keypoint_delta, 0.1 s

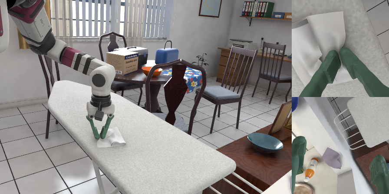R 109 -63 394, 0 100 0, 12 0 99, 100. L -131 414 739, -2 100 2, -93 -1 -37, 2. Camera 1310, 3 33 94, 100 -8 0

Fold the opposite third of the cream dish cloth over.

R500500500 L509491505494500497485501494
